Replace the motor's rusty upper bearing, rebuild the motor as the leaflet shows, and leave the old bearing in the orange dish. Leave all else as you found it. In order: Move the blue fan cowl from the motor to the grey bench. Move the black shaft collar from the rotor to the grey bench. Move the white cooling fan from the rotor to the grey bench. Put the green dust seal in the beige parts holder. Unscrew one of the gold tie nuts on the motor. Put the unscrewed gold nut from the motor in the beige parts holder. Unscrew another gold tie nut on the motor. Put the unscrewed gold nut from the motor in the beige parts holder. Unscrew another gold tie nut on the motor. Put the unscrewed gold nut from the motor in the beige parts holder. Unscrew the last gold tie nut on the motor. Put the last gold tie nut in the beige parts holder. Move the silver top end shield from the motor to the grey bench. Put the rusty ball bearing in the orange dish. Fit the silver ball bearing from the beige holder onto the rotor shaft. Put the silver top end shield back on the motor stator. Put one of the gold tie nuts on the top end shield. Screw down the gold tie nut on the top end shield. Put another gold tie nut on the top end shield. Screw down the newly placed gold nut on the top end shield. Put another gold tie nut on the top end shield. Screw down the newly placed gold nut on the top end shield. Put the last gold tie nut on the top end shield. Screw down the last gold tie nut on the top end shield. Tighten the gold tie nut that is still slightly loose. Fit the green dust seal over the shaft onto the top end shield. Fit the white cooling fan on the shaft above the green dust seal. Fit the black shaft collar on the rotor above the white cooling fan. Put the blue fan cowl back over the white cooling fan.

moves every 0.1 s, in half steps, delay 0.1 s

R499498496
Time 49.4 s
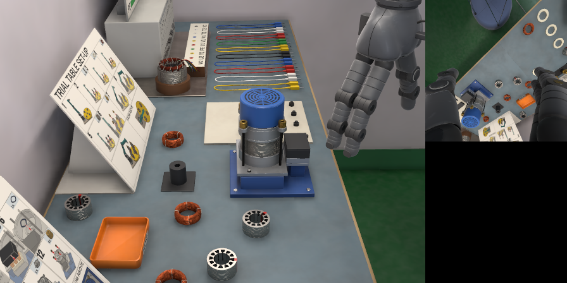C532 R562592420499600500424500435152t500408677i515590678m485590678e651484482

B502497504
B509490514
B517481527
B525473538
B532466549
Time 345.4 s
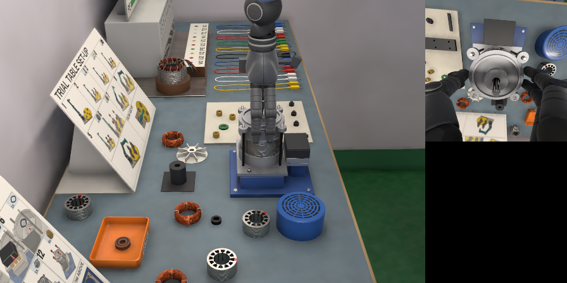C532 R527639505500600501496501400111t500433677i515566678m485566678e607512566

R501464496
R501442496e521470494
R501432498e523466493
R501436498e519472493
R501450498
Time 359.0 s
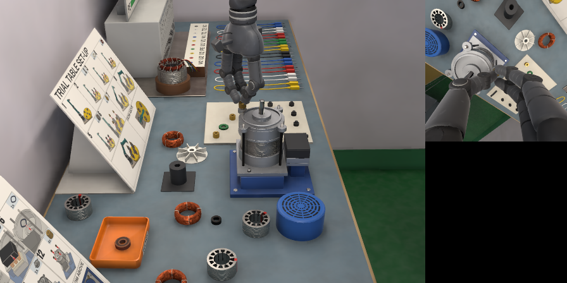C532 R517629517500600500447500585000t500491676i515506676m485507677e609512567

R500512494500554500500
R499508497500580500500e495522509
R499508497500592500500e494520506
R499508497503594499500
R498508499503594499500
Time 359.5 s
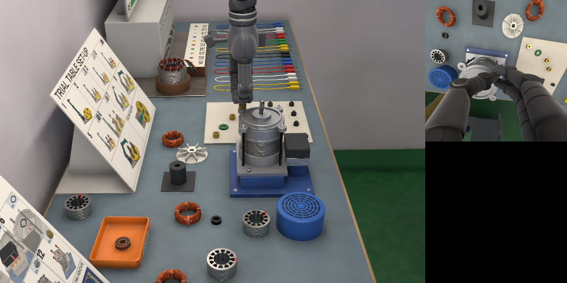C532 R517629516500600500515500599000t500493674i515505677m485505677e608516569

R498508499500594500500
R500508500500594500500e499524510
R500508500502594501500e496520507
R501508498503594499500e495522509
R501508498503594499500e495522509
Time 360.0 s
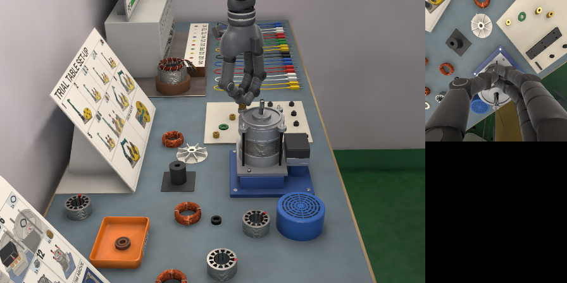C532 R517629516500600499587500550000t500494674i515505677m485505677e607521571

R502508501503596499500e497522510
R502508501500594500500e499524510
R502508501500594500500i500496498m500497498e499524510
R504508501501594498500e498520508
R504508499501592498500i500497498e499494496
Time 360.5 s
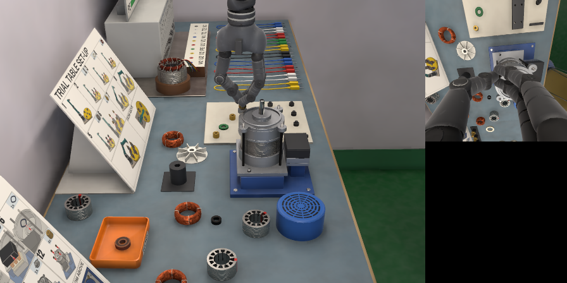C532 R516629517500600499593500463000t500494674i515505677m485506677e607525573

R505508497503592499500t500502499e499492496
R505508497503592499500e497506501
R504508499500592500500e498516506
R504506499500592500500
R505506497500592500500i500496499e499510504
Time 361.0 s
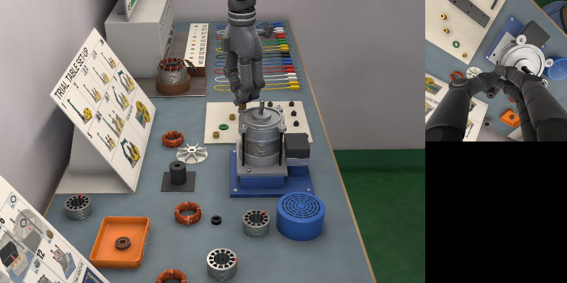C532 R517630517499600500531500405000t500494674i515506677m485506677e608525573

R503506497501590498500e499490496
R504506495501592498500t500503500i500495499m500496499e498500499
R504506495500594500500e500514506
R503508497500594500500
R503508497500594500500e499522510
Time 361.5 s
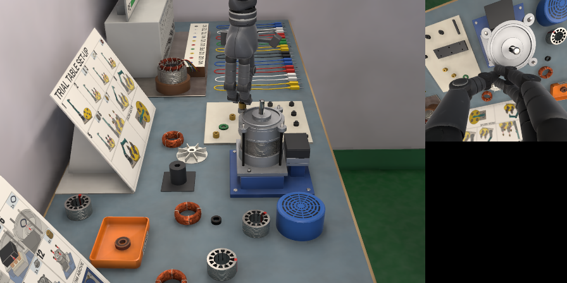C532 R517629517500600500446500416000t500494674i515505677m485506677e608524573

R502508494500592500500e500500500
R502508494500588500500e502488494
R502508494500588500500e500502500
R499508496500590500500e499518508
R499508496500592500500e498526512
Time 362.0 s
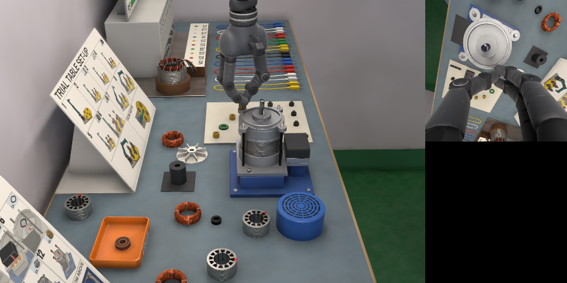C532 R518629517500600500401500486000t500494675i515505677m485505677e608523572

R499508496500594500500e499524510
R499508496500594500500e501522511
R499508496501576503500e499520508
R499508496501538503500
hold
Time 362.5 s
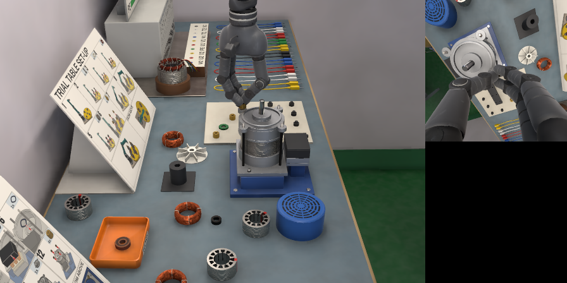C532 R518629516500600500415500553000t500493675i515504677m485505677e607526573

R501508498500502500500
hold
R501504498500496500500
R501492496500492500500e504484495
R501486496502474501500e506462487
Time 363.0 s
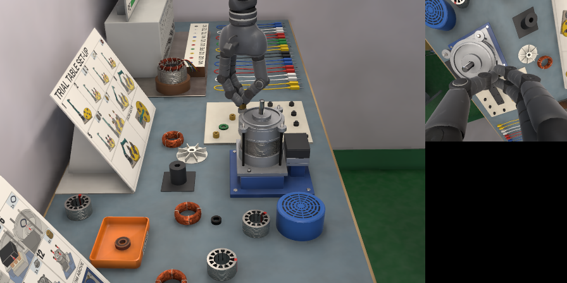C532 R518629516501600500414501552000t500493675i515505677m485505677e608524573

R501488496502444501500t500505498e506464487
R503492497500422500500m500496498e506478494
R503496499498414499500e505488497
R502498501500410500500
R500498500499408502500e503490497
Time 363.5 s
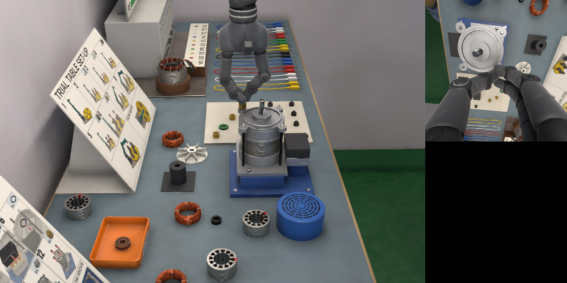C532 R518628517500600500402500483000t500493675i515505677m485505677e609517570

R499496497500408500500t500503499i500497499m500497499
R501496498500408500500t500500501i500499500m500499500e500488494
R501498498500408500500m500499500
R501496498500408500500i500500499m500499500e504488495
R501498498500408500500t500500499i500500499m500499500
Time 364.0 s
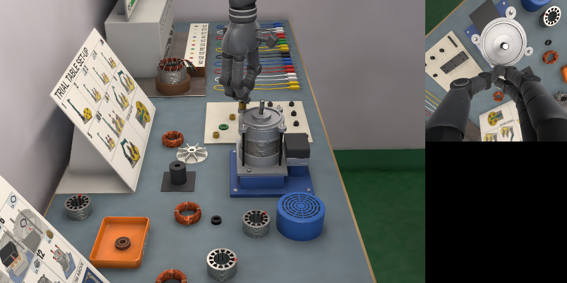C532 R517628517500600500451500413000t500493676i515505678m485506678e609513568

R499498497500410500500t500499500e501486492
R499498497500412500500t500501500i500499500
R499496496500414500500i500498500
R501498496500412500500i500499500
R501498498500408500500t500499500
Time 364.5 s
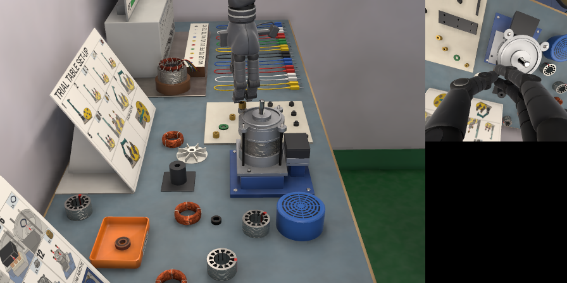C532 R517628517500600500535500406000t500493676i515506678m485506678e609509565

R501498498500404500500m500500499
R499496496500402500500t500499500
R500496494500404500500t500501500m500499500e499484489
R502496494500404500500t500502500m500499500
R501496496498404499500e500480487
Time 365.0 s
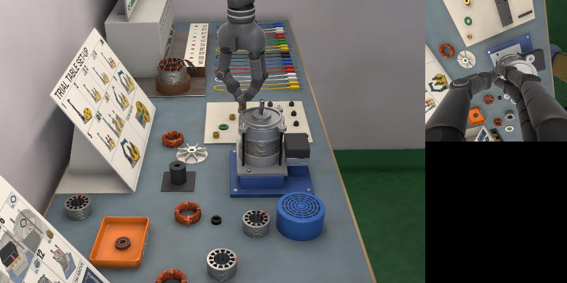C532 R517628517500600500596500472000t500493676i515506678m485506678e609505562

R501498496498406499500t500501500
R501498496499404502500t500499500
R501498496499404502500e500482487
R501496496500404500500
R504496495500404500500t500501500
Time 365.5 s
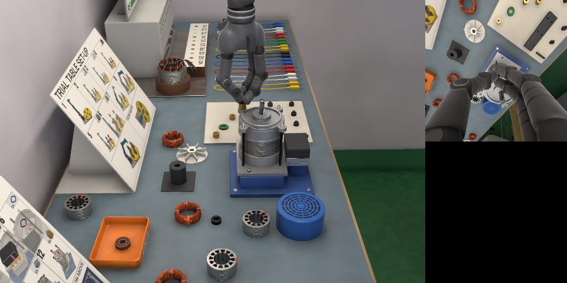C532 R517628516500600500580500560000t500492676i515506678m485506678e609498558

R504498495500404500500e501480484
R503496497500404500500
R503496497498404499500e499480483
R503498497498404499500
R503498497499404502500
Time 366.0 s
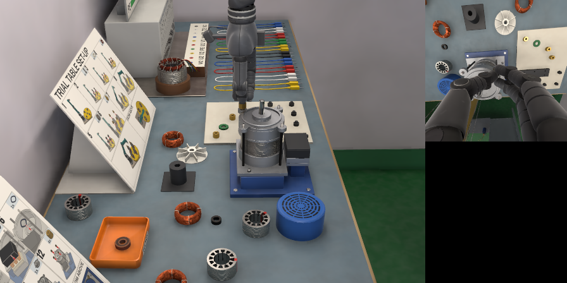C532 R517628516501600500500500600000t500493676i515506678m485506678e609492552

R503498497499404502500e500478481
R503496499500410500500
R501502498500442500500
R501512498e494524517
R503514499500508500500e495544536
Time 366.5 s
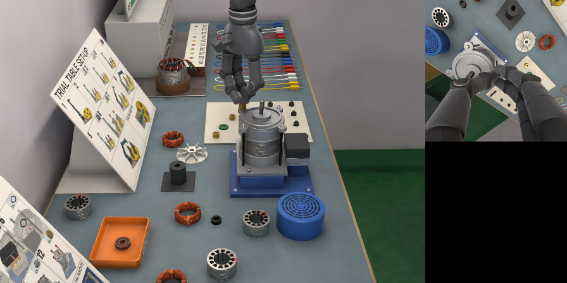C532 R517629516500600500441500580000t500493676i515506678m485506678e608489550

R502510501500526500500e496554545
R500510500500552500500t500502499i500498499m500498499e494560546
R498510499502580501500t500503499i500497499m500497499
R499510497502594501500i500496498m500496498
R499510497503594499500t500505498i500496498m500495498
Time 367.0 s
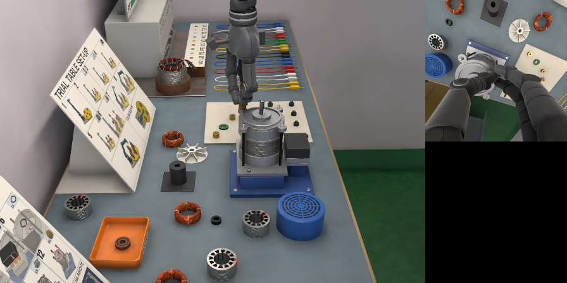C532 R517629516500600500492500600000t500493675i515505678m485506678e609500559

R500510500503596499500m500496498e493532517
R499510502502596501500t500505498i500496498m500496498e497528516
R499508502502598501500t500506498i500495498m500495498e496530518
R501508503503596499500e494530517
R502508501501596498500e493528515
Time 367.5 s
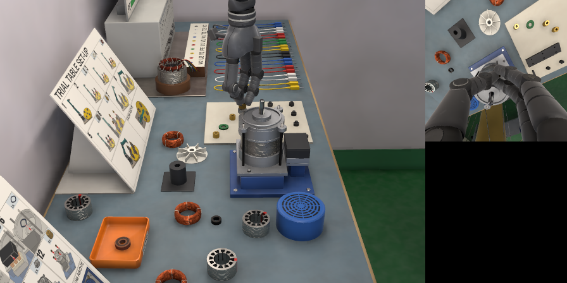C532 R516629516500600500573501568000t500494675i515505677m485505677e608506563

R504508501501596498500e495528515
R504508501503596499500e495528515
R504508501503596499500e496528513
R504508501503596499500e496528513
R504508501501596498500e494528513
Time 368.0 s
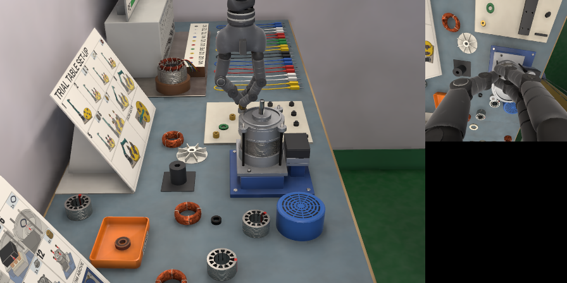C532 R516630517499600500599501484000t500494675i515505677m485505677e608512567

R504508499501596498500e494526513
R506508500501596498500e496526511
R507508498501594498500e496526511
R505508497501596498500e494528511
R505508497501596498500i500496498e494526511
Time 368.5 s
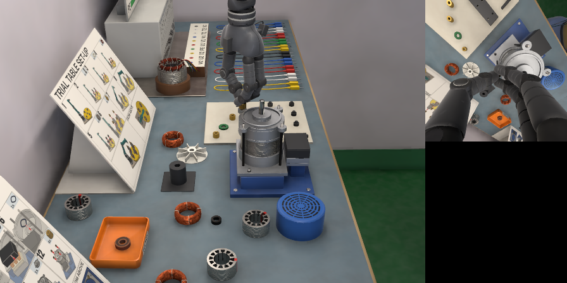C532 R517630517499600500549500413000t500494675i515505677m485505677e608517569

R506508496501596498500e496526511
R506508496501596498500e496526511
R504508495500596500500e496528511
R504508495500594500500i500495498e496528511
R502508494500596500500e497524510
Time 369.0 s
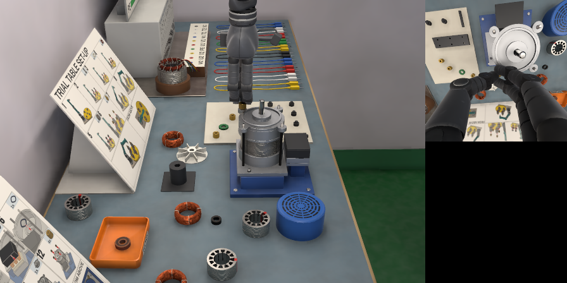C532 R517630517500600500462500407000t500494675i515505677m485505677e608521572

R502508494500598500500e497524510
R502508494500596500500e499524510
R500508494500594500500e499524510
R500508494500594500500e498520508
R500508494500592500500e501494498
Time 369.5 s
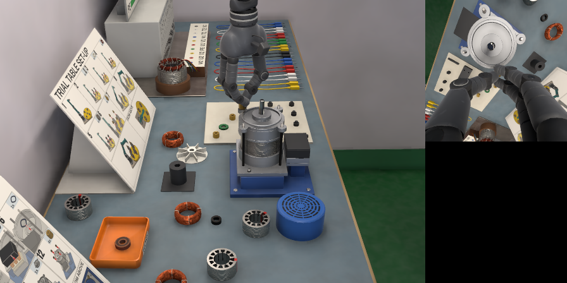C532 R518630517500600501404500472000t500494675i515505677m485505677e607525573

R497508495499590502500e503490497
R497508495499590502500e501510504
R499508496499594502500e498522508
R499508497500574500500
R499508497500536500500
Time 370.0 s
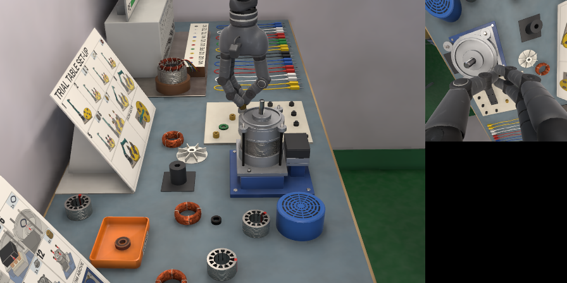C532 R518630516501600500413501550000t500494675i515505677m485505677e607524572

hold
R499508497501502503500
hold
hold
R498498499500496500500e503494499
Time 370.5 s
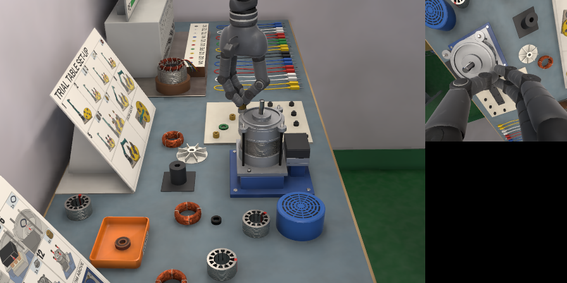C532 R518630516500600500415500553000t500494675i515505677m485505677e607524573

R498488499500484500500e509472492
R501488498502458501500t500505499i500497499m500496499e508464488
R503488497501430503500t500506497i500494498m500495498e507470490
R503492497499416502500t500506497e506482494
R503496499500410500500t500501500i500499500m500499500e504486495
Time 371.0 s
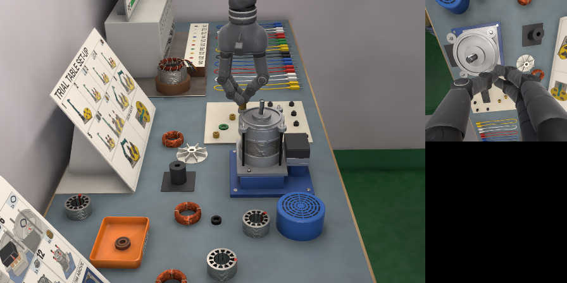C532 R518628516500600500400500507000t500494675i515505678m485505678e609516569

R502498501500408500500i500499499m500499499
R501496498500408500500i500499499e502488494
R501496498500408500500t500499500i500501500m500501500
R501496498500408500500t500499500m500500499e500486494
R499498497500408500500i500499500m500499500
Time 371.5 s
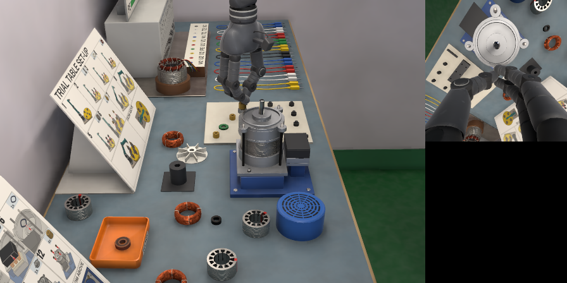C532 R518628517500600500431500427000t500493676i515506678m485506678e609512567

R499498497500410500500t500501500
R501498498500416500500
R501496498500414500500
R501498498500410500500t500499500i500500499
R499498497500408500500m500500499e500490494
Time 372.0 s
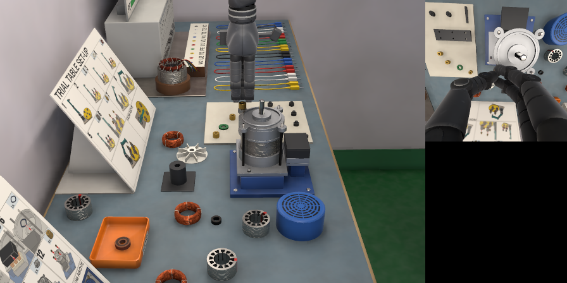C532 R517628517500600500510500401000t500493676i515506678m485506678e609509566

R499498496500406500500
R500496494500406500500t500501500i500499500m500499500e499484489
R501496496500404500500t500502500i500498500m500498500
R501496496500404500500e500482487
R501498496500404500500t500499500i500499500m500499500
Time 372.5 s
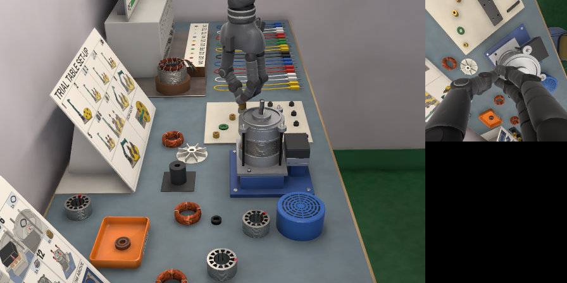C532 R517628517500600500585500448000t500493676i515506678m485506678e609504562

R499496496500404500500t500499500i500500499m500500499e499480485
R501498496498404499500i500500499
R501496496498404499500t500501500e500480487
R501498496499404502500t500502500i500499500m500499500
R502498494499404502500i500498500m500498500e499480483
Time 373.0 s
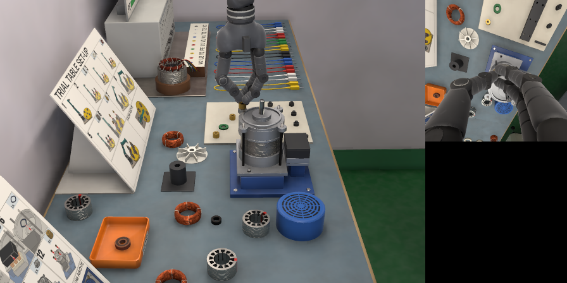C532 R517628516500600500593500537000t500493676i515507678m485507678e609497557

R504498495500404500500t500501500i500498500m500498500
R503496497500404500500t500499500i500499500m500499500
R503496497500402500500e499480483
R503496497500404500500
R504496495498404499500e498478480
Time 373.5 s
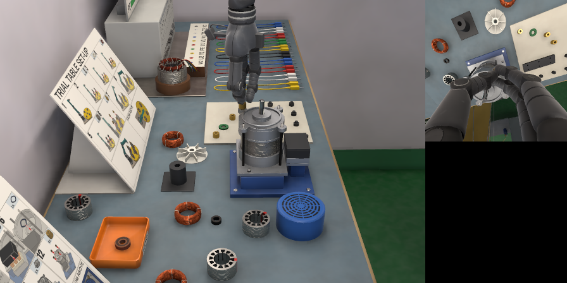C532 R517628516500600500526500596000t500493676i515506678m485506678e609491551

R503498497498402499500
R503496499499404502500
R503498499499406502500e499480479
R503502499500426500500
R501508496500464500500e492512506
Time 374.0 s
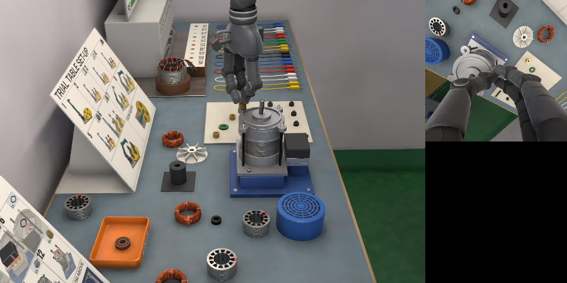C532 R517629516500600500444500583000t500493676i515506678m485506678e608484545

R501512496500498500500e495536530
R501514498500518500500e493548542
R501510498500542500500t500501500i500499499m500499499e496568560
R499510497500570500500t500503500i500497499m500497499e497586568
R498510499500590500500t500503499m500497498e494572551
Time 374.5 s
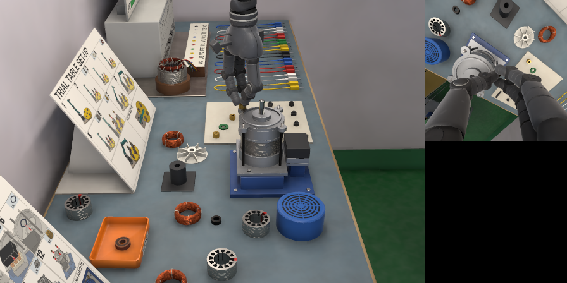C532 R517630516500600500468500595000t500494675i515507678m485506678e609497557

R498510499503596499500t500504499i500496498m500496498e493544529
R500510500503596499500t500503499i500497499m500497499e492532518
R500510500503596499500t500504499i500496499m500496499e494530517
R501510503502596501500e496532518
R501510503502596501500t500503499i500497498m500497498e496532518
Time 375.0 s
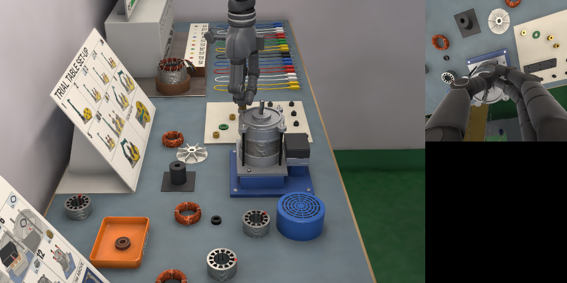C532 R517630516500600500554501584000t500494675i515505678m485505678e608505562

R501510503501596498500t500502500i500498499m500498499e493530517
R501510503501596498500e493528515
R504510501503596499500t500504498i500496498m500496498
R504508501503596499500t500503499i500496498m500496498
R504508501501598498500t500504499e494528513
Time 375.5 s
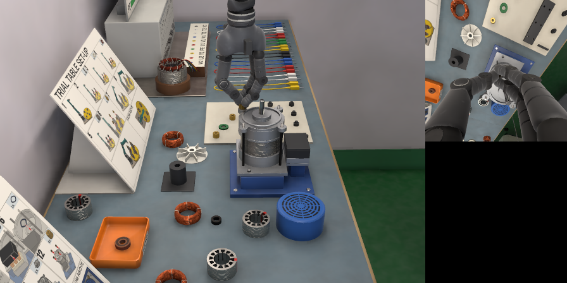C532 R516630516499600500600501510000t500494675i515506677m485505677e608511566

R504508501501596498500t500506498i500495498m500495498e496524511
R506508500501594498500e494526511
R506508500501596498500t500505498e496528513
R507508498501596498500e496528513
R505508497501596498500e498528514
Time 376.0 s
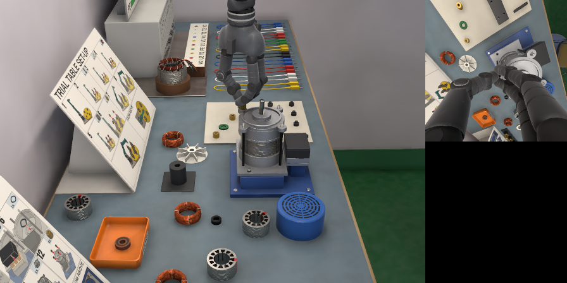C532 R516630517499600500569500428000t500494675i515505677m485505677e608516569

R505508497501596498500e496528511
R506508496501596498500e496526511
R506508496501596498500e496526511
R504508495500596500500e496526511
R504508495500596500500e498526512
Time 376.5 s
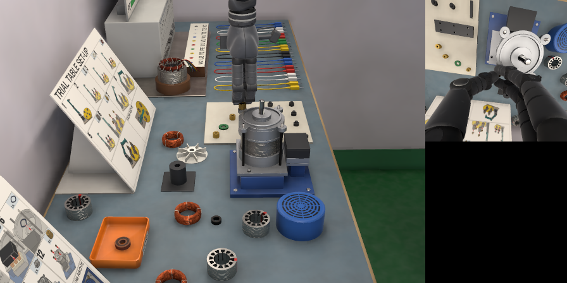C532 R517630517500600500486500401000t500494675i515505677m485505677e608520571

R504508495500596500500e498528512
R502508494498594499500e499526510
R502508494498594499500e499524510
R500508494500596500500e497526510
R500508494500596500500e498520508
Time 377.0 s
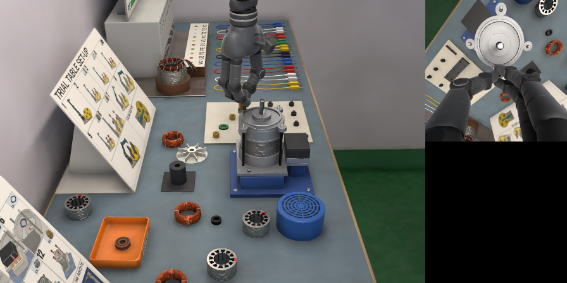C532 R518630517500600500414500449000t500494675i515505677m485505677e607524573

R500508494500594500500e501494498
R499508496500590500500e503492499
R499508496501590503500e501512504
R499508496501594503500e501522509
R499508497499586502500t500506498e499522508
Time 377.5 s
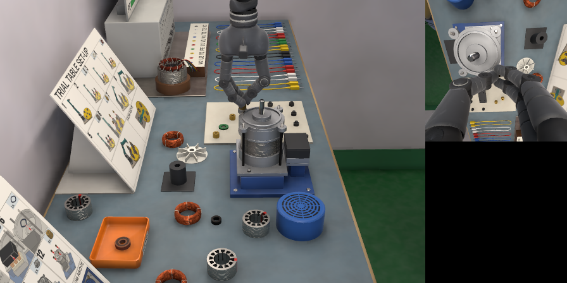C532 R518630516500600500406500533000t500494675i515505677m485505677e607524572

R499508497500552500500
R499508497500518500500
hold
R498508499
R498506499
R498496499501496503500e504492499
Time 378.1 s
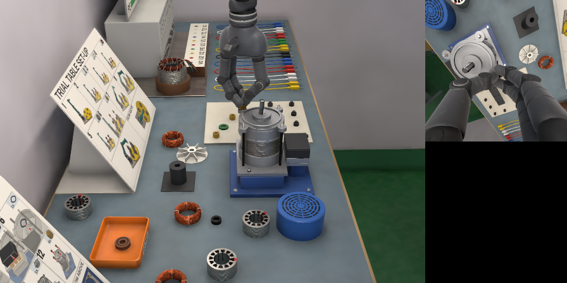C532 R518630516501600500415501553000t500494675i515505677m485505677e607525573

R500488500501482503500e509468490
R503488499500452500500i500496499m500496499e508464488
R503488497500426500500i500494498m500495498e507476492
R503494499499412502500t500501500i500499500m500499500e506484496
R502496501500408500500t500499501i500501500m500501500
